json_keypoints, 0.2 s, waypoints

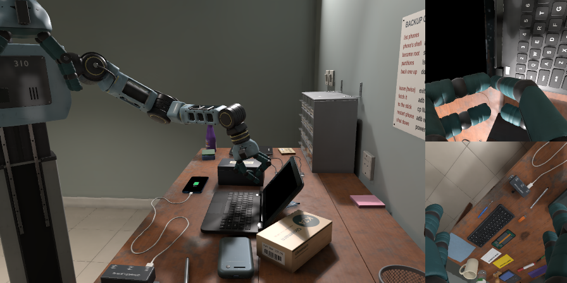R 551 19 409, 0 0 -100, 0 100 0, 112, tips 19 -66 131, 19 66 131, -19 66 131, -19 -66 131. L 469 608 74, 24 23 -94, -67 -66 -33, 0, tips 1 0 132, 19 -13 105, -19 -13 106, -19 13 106. Camera 1145 -33 416, -80 56 -22, 58 81 -4
{"right": {"points": [551.3, 18.7, 529.4, 551.0, -47.3, 409.6, 550.9, 84.4, 409.3], "thumb": [18.6, -65.8, 131.2], "index": [18.6, 65.7, 131.2], "middle": [-18.6, 65.7, 131.2], "ring": [-18.6, -65.7, 131.2]}, "left": {"points": [440.2, 579.6, 187.5, 462.0, 601.0, 71.0, 475.4, 614.3, 77.7], "thumb": [1.3, 0.0, 132.3], "index": [18.6, -12.7, 105.2], "middle": [-18.6, -12.9, 105.6], "ring": [-18.6, 12.6, 105.7]}}

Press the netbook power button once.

{"right": {"points": [551.2, 18.6, 529.5, 551.1, -47.4, 409.6, 551.0, 84.3, 409.5]}, "left": {"points": [436.4, 583.4, 172.1, 456.0, 603.3, 55.0, 469.6, 616.6, 61.2], "thumb": [1.2, -0.6, 132.4], "index": [18.6, -13.4, 105.5], "middle": [-18.6, -13.2, 105.2], "ring": [-18.6, 13.0, 106.3]}}
